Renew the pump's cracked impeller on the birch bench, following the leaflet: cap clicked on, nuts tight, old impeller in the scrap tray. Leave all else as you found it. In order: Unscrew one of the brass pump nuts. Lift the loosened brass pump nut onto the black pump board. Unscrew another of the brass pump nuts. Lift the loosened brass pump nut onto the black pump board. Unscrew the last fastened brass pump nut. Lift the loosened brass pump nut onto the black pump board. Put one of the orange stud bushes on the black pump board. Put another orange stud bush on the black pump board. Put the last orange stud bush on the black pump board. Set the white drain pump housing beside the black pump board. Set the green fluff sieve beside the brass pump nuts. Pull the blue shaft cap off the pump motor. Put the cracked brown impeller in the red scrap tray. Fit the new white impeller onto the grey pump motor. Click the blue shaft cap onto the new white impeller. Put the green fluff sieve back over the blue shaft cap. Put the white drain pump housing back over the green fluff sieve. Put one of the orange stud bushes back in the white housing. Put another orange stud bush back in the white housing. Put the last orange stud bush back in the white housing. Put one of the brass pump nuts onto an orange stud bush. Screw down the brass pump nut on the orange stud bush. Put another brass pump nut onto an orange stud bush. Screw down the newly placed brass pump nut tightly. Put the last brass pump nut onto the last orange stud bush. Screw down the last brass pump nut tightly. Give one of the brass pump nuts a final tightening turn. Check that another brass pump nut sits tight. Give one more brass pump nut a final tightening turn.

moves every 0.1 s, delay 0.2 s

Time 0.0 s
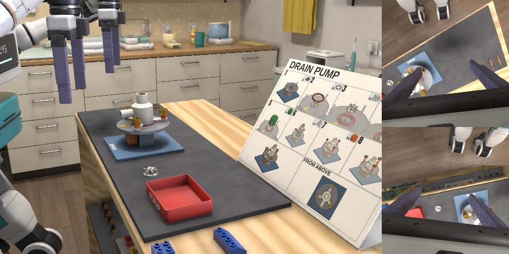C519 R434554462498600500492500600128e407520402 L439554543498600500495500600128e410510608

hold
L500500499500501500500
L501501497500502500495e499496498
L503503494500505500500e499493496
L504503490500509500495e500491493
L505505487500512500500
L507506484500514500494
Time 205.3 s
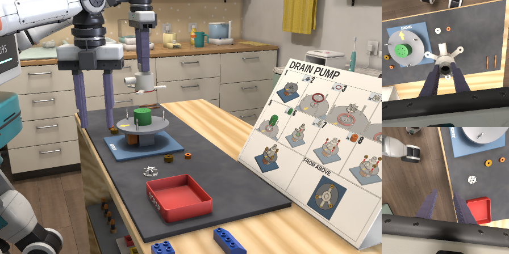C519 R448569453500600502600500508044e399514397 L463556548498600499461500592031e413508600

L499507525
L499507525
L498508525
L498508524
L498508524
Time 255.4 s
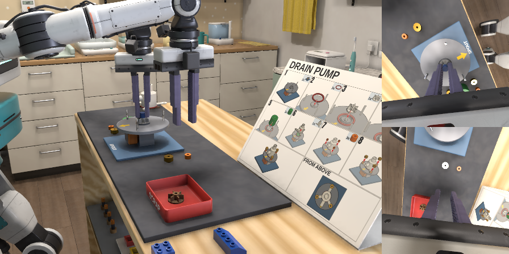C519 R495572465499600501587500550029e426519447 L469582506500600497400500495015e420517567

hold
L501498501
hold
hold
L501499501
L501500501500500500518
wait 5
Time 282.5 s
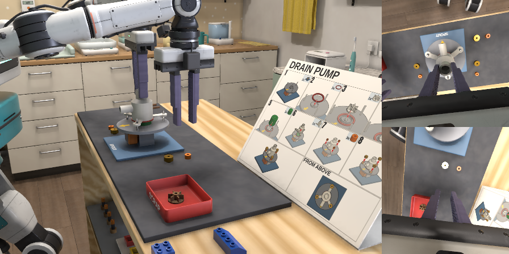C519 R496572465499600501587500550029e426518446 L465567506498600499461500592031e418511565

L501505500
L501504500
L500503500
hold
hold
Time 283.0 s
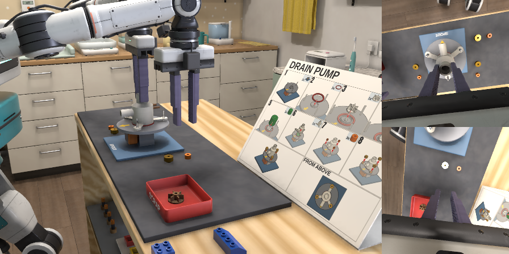C519 R496572465499600501587500550029e426518446 L465570506498600499461500592031e419512565

L500501500500500500515
hold
hold
hold
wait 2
L500499500
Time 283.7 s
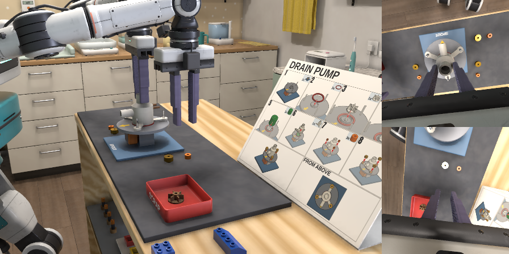C519 R496572465499600501587500550029e426518446 L465570506498600499461500592046e419512565

L500497500
L499493500500499500500
L499489500
L500484501500498500500
L501480503500497500500
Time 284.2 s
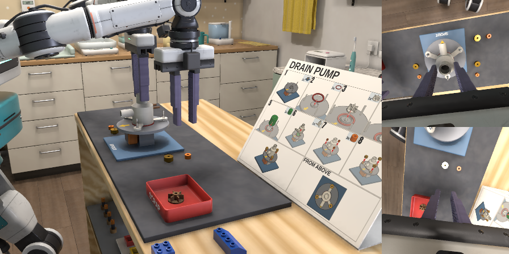C519 R496572465499600501587500550029e426518446 L465568506498600499461500592046e419512565

L503483510500494500495
L506492520500491500500
L508500527500489500491
L508503529500488500500
L508504529500488500500
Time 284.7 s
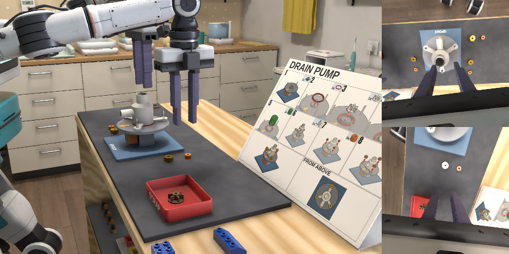C519 R496572465499600502587500550029e426518446 L467561512498600499450500587046e417508567

L508505528500489500496
L508507528500489501493e499500518
L509509527500488501500
L509511525500488500500
L507514524500489500500
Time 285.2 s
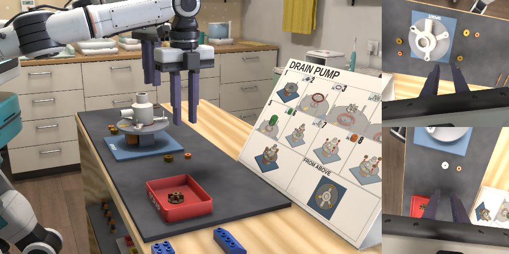C519 R496572465499600502587500550029e426518446 L473564528498600498432500573030e418509579

L506518522500490500500
L505522519501491500500
L505524517501491500503
L505525516500491500500
L504525516500492500500
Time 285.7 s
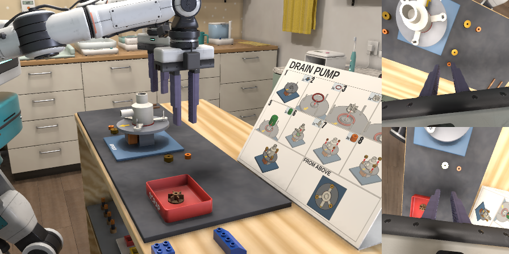C519 R496572465499600502587500550029e426518446 L477573540498600498419499558030e418512588

L503526514500493500495
L503526510500495499500
L502528506500496500500
L501528503500498500505
L501527501
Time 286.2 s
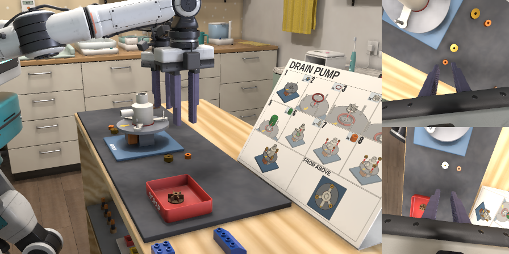C519 R496572465499600502587500550029e426518446 L479588547499600498412500547028e418519595

L500523501
L500518501
L500513500
L500508500
L500504500
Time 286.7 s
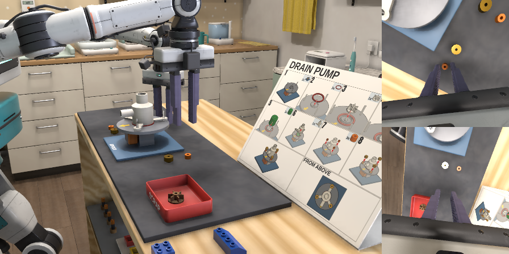C519 R496572465499600501587500550029e426518446 L479601548499600498411500546028e419525596

hold
hold
hold
L500500500500500500496
hold
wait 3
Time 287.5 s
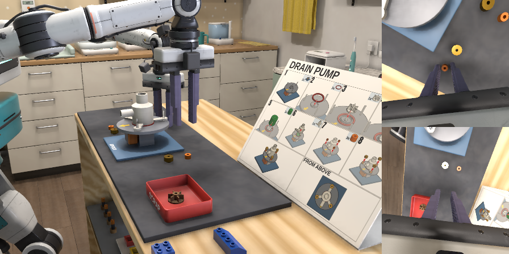C519 R496572465499600501587500550029e426518446 L479603548499600498411500546028e420527596

L500500500500500500496
hold
L500500500500500500496
hold
L500500500500500500496
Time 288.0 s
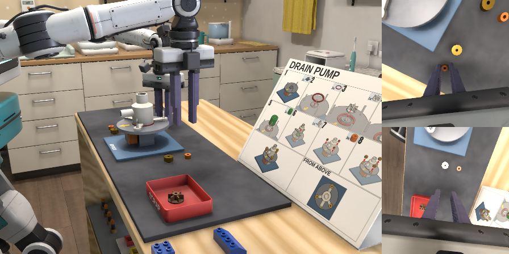C519 R496572465499600501587500550029e426518446 L479603548499600498411500546017e420527596

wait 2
L500499499
L501497499
L501494499
L500491499
L500487499
L500483499
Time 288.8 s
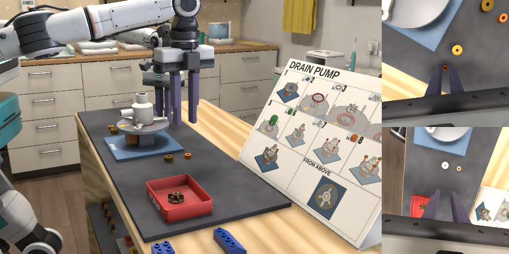C519 R496572465499600501587500550029e426518446 L479601548499600498411500546016e420526596

L500480499
L499478498
L499476498
L500477498e498486495
L501477496
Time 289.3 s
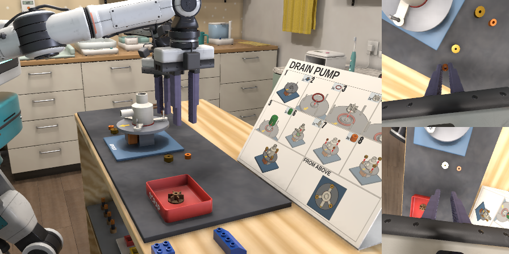C519 R496572465499600501587500550029e426518446 L479590547499600498411500546016e419522595

L501478494
L502480490
L502484486
L502487482
L501489479
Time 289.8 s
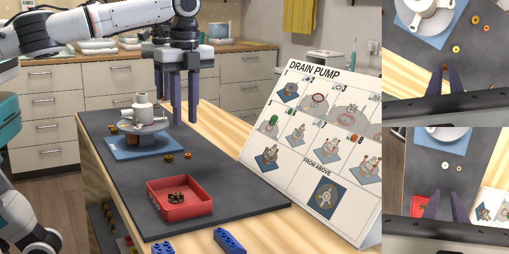C519 R496572465499600501587500550029e426518446 L480578543499600498411500546016e419516590

L502492478
L502494478
L501495477
L501495477
L502496478
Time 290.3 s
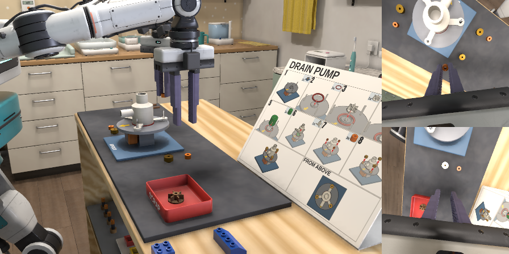C519 R496572465499600501587500550029e426518446 L481573531498600498411499546016e420514578

L502497479
L501498478
L501500477
L501503478
L500506481
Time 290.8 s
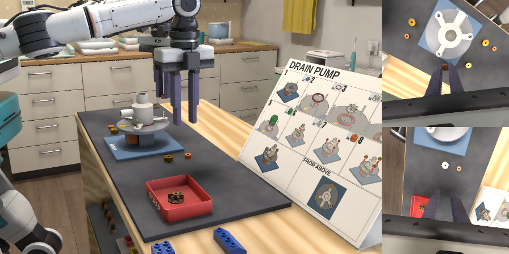C519 R496572465499600501587500550029e426518446 L481571519498600498411499546016e420515564

L500509487
L501511495
L501510500
L500507500
L500504500
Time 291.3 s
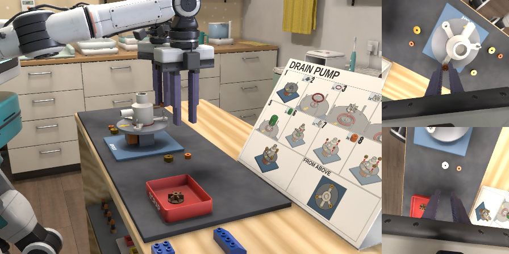C519 R496572465499600501587500550029e426518446 L481576512499600498411499546016e419518554

hold
hold
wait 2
L500501501
hold
L500502500
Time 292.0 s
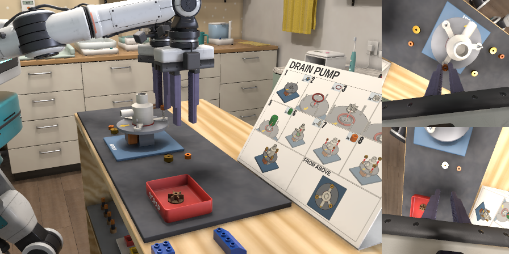C519 R496572465499600501587500550029e426518446 L482577512499600498411500546016e419519555

L500503500
L500503500
L500503500
hold
L501501501
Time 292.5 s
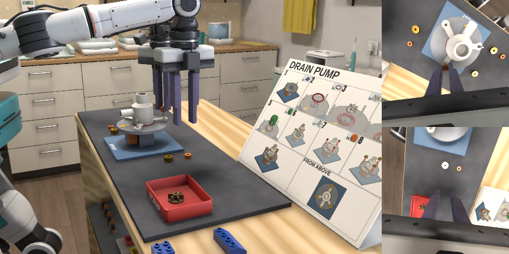C519 R496572465499600501587500550029e426518446 L482578512499600498411500546016e419519556

hold
L500500500
hold
L500500500
L500501500
L500502500
L500504499
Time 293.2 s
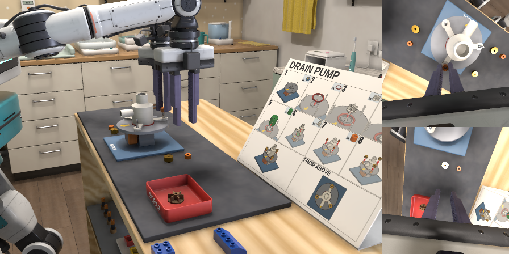C519 R496572465499600501587500550029e426518446 L482579512499600498411500546016e420520556

L500506499
L500506500
L501506500
L501506500
L500506500
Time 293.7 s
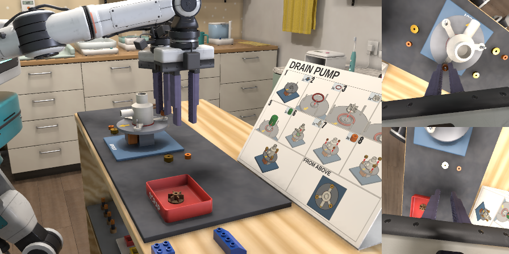C519 R496572465499600501587500550029e426518446 L482582512499600498411500546016e420521557

L500505501
hold
L500501500
hold
hold
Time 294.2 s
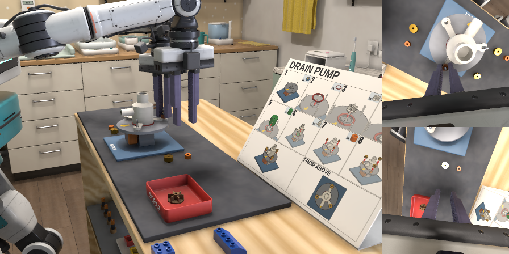C519 R496572465499600501587500550029e426518446 L482584512499600498411500546016e420522558

hold
L500501500500500500514
L500501500500500500511
hold
hold
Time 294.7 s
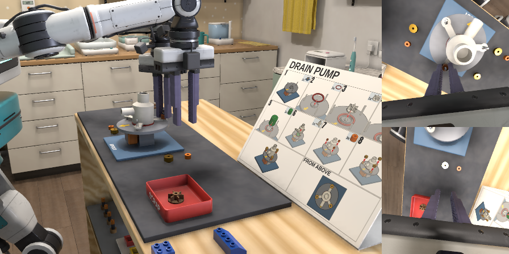C519 R496572465499600501587500550029e426518446 L482584512499600498411500546016e420522558

hold
hold
L500498500
L500497500
L500493500
L500489500
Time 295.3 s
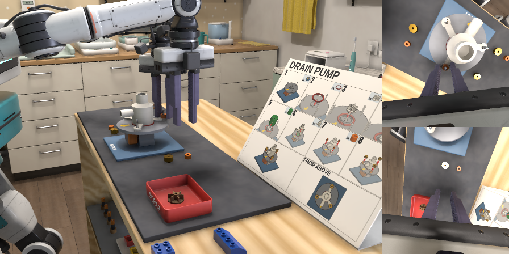C519 R496572465499600501587500550029e426518446 L482584512499600498411500546027e420522558

L499485501
L499480503
L498481508500498500500
L494487516500496500500
L490493524500495500500
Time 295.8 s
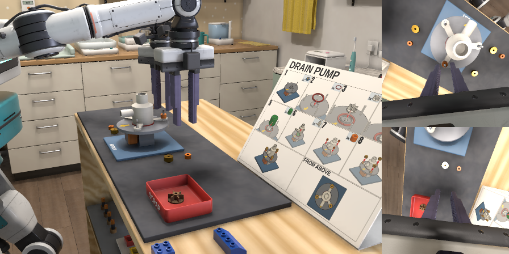C519 R496572465499600501587500550029e426518446 L482577513499600498411500546027e419519557

L487497527500494500500
L485500525500494500500
L482502521500493501500e495491536
L478503518500492501500
L475503515500492501500
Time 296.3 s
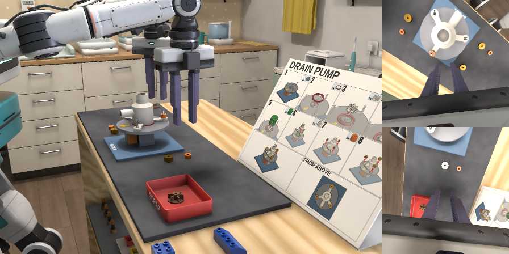C519 R496572465499600502587500550029e426518446 L476573525500600498407501537027e420513577

L474504513500493501500
L474505511500493501500
L474506511500492501500
L475506511500492501500
L475507511500492501500
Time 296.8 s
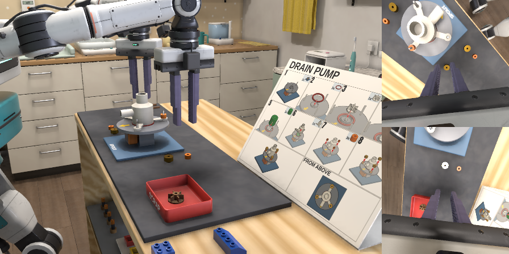C519 R496572465499600502587500550029e426518446 L463575533500600498403500523027e415509594

L475507511500492501500
L475509511500492500500
L475511510500493500500
L478514509500494501500e491500515
L481519508500494501500
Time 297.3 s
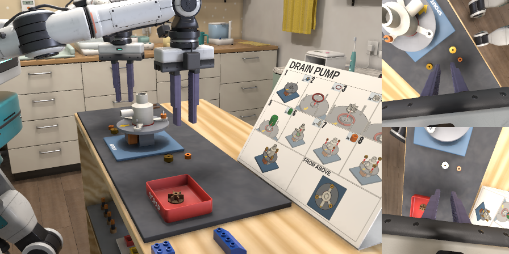C519 R496572465499600502587500550029e426518446 L449579539500600498400501507027e410509607

L484522505500495501500
L487525503500496501500
L491525502500497500500
L496524502
L499521501
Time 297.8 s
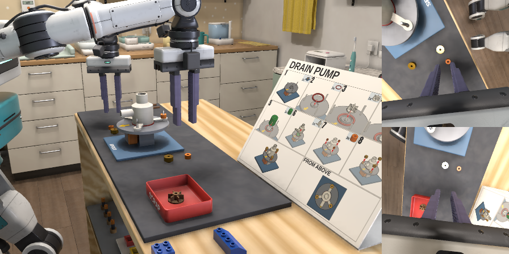C519 R496572465499600502587500550029e426518446 L439590543500600498400500497027e408511613

L499518500
L499513500
L500508500
L500504500
hold
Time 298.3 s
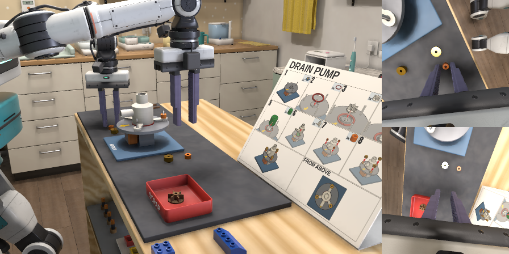C519 R496572465499600501587500550029e426518446 L438601544500600498400500496027e409516614

hold
L499500499
L499500498500500500496
L499500498
hold
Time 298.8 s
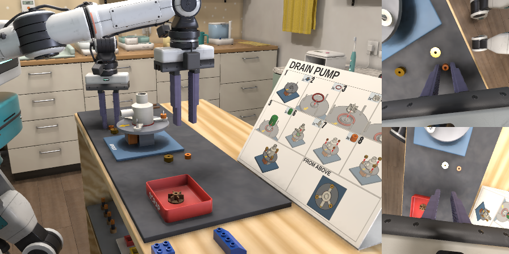C519 R496572465499600501587500550029e426518446 L438602543500600498400500496027e409517614

hold
L500500500500500500496
hold
L500500500500500500496
hold
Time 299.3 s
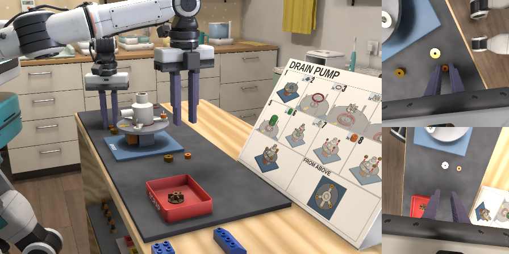C519 R496572465499600501587500550029e426518446 L438602543500600498400500496019e409517613

L500500500500500500496
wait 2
L500499500
L500496500
L501492499
L500489499
L500486500
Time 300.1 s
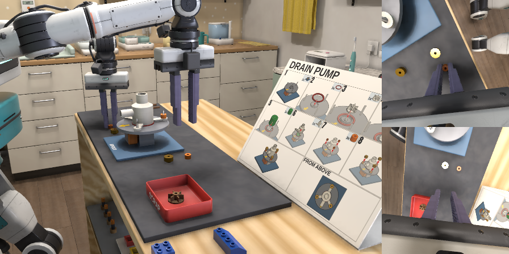C519 R496572465499600501587500550029e426518446 L438601543500600498400500496015e409516613

L501482500e496489500
L501479499
L500478499
L501477498
L502477497
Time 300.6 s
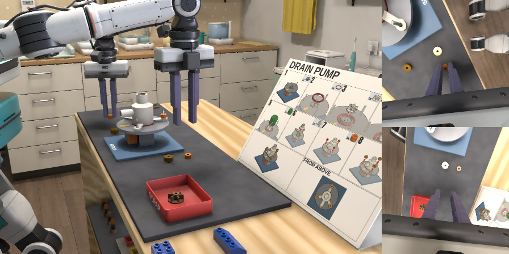C519 R496572465499600501587500550029e426518446 L438591543500600498400500496015e408512613

L504478494
L506480491
L508483488
L510487486
L512490484
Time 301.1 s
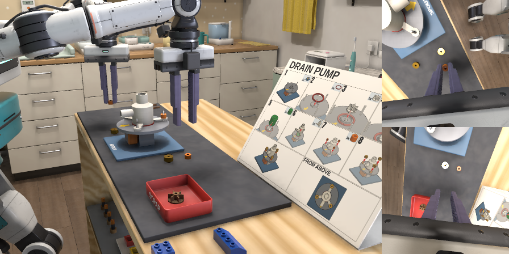C519 R496572465499600501587500550029e426518446 L440579539500600498400500496015e407507610

L513492482
L513494481
L513494481e506496479
L513493481
L513493481
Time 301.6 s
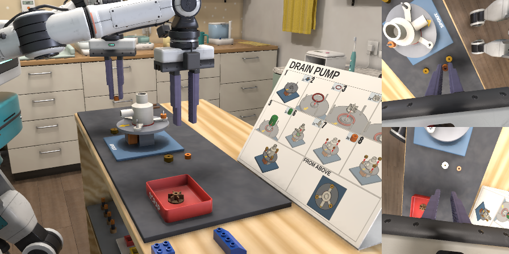C519 R496572465499600501587500550029e426518446 L447574530500600498400500496015e412505600

L513496481
L513499481
L511503483
L508506486
L505509492
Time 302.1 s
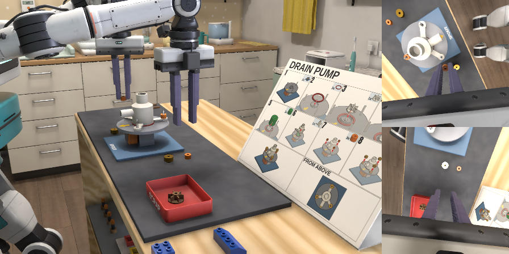C519 R496572465499600501587500550029e426518446 L454572519500600498400500496015e415505587

L502511496
L501508499
L501505500
hold
hold
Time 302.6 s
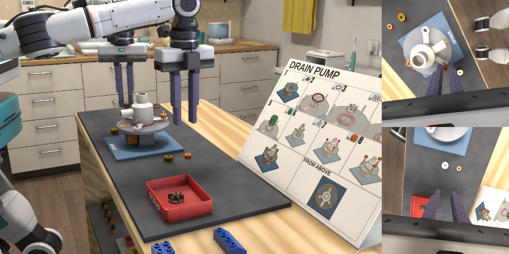C519 R496572465499600501587500550029e426518446 L456577516500600498400500496015e417507583

hold
L500500500
L501501500
L501502500
L500502500
L500502500
L500502500
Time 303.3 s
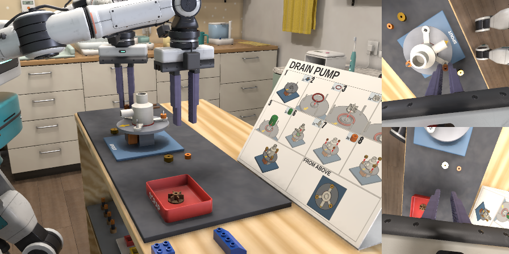C519 R496572465499600501587500550029e426518446 L456577516500600498400500496015e417508583

L500503501
hold
L500501501
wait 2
L500502501
L500503500
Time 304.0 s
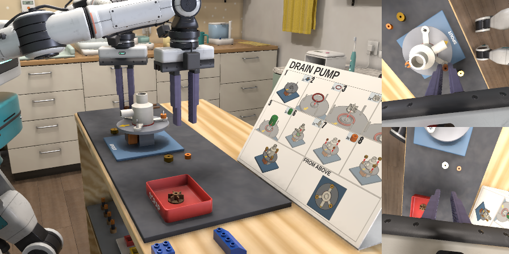C519 R496572465499600502587500550029e426518446 L456578516500600498400500496015e417508583

L500504500
L500506500
L500506501
L499506501
L499507501
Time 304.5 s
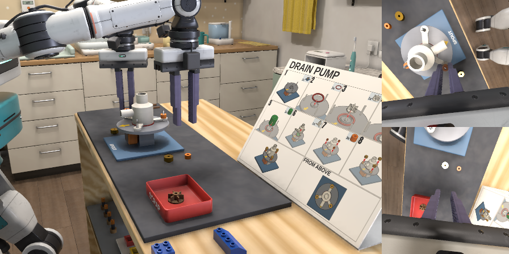C519 R496572465499600501587500550029e426518446 L456581516500600498400500496015e418509583

L500507501
L500505501
L500503501
hold
hold
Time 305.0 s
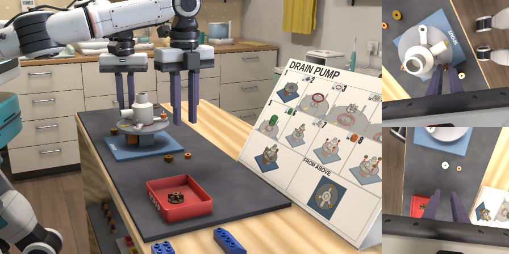C519 R496572465499600502587500550029e426518446 L456583516500600498400500496015e418511584

L500501501500500500515
L500501501500500500512
hold
hold
hold
hold
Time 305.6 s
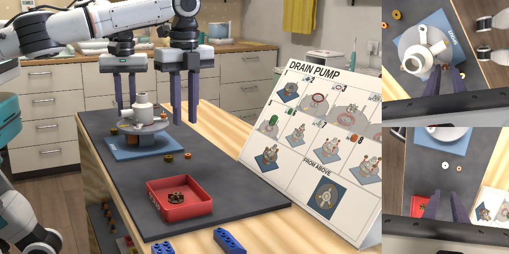C519 R496572465499600501587500550029e426518446 L456584516500600498400500496028e418511584

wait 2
R500501501 L500498499
R500502503 L500496499500499500500
R501504506 L500492500
R501505508 L500488500500499500500
R501507510 L500484501500498500500
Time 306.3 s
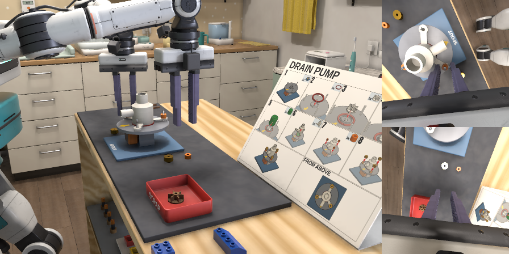C519 R496572466499600501587500550029e426519447 L456583516500600498400500495027e418510584

R501510512 L499482502500498501504
R501511514 L497484508500496501500e494489506
R501511516 L494489514500494500500
R501511516 L491495519500493500500
R501511515 L491500522500493500500
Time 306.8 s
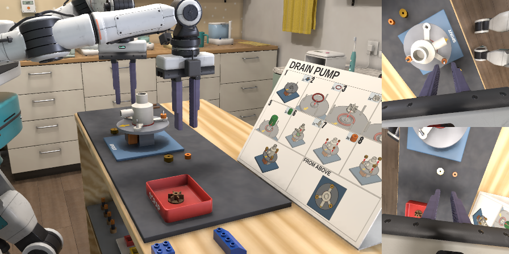C519 R496577473499600501587500550029e427521450 L455574518500600498401500489031e416506585

R502511515 L491501522500494500500
R502511515 L491501521500494500500
R501513514 L491502522500493500500
R501515511 L491502523500493501505
R502516508 L490501522501493501500
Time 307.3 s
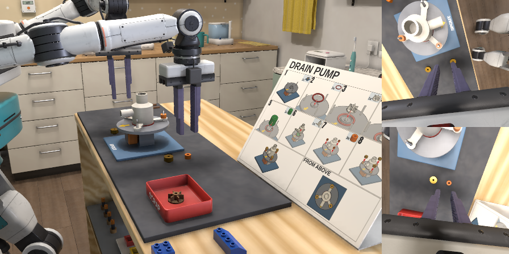C519 R497584481499600501587500550029e428524458 L450574530501600497403500477031e412504597

R502518507 L490501521501494500503
R500519504 L491501520500494500500
R500518503 L491502519500494501500
R500518501 L493502516500495501500
R500516501 L495501512500497500500
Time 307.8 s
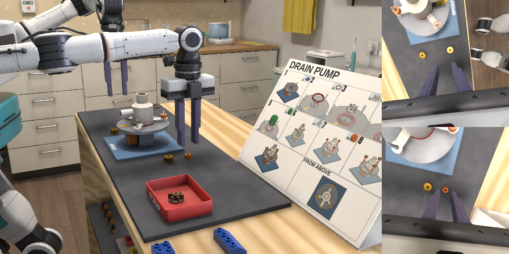C519 R497593485499600501587500550029e428529461 L446575543501600497406500465034e407504609

R500513501 L497500507501498500500
R500510502 L498500504
R500507501 L499500502500499501500
R499504500
R500502500 L500500500500500500500
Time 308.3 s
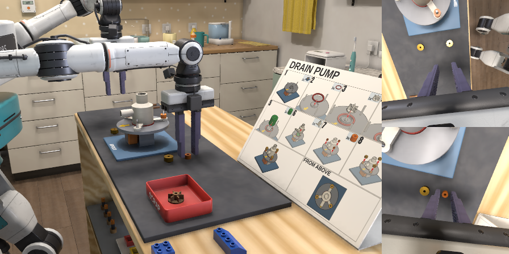C519 R497601486499600501587500550029e429533459 L443575548501600498408500460034e404505614

hold
hold
hold
R500500500500500500496
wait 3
R500500500500500500496
